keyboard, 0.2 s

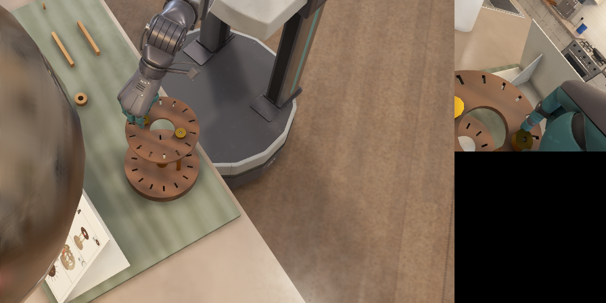R -70 1589 834, 0 100 0, -55 0 -83, 2, tips 7 32 123, 21 63 123, 6 35 81, -8 30 75, -17 32 65. Base. Camera 2761, 7 90 43, 100 -8 0

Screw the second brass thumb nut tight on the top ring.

> x2 thumb 1 0 -1 index -1 0 0
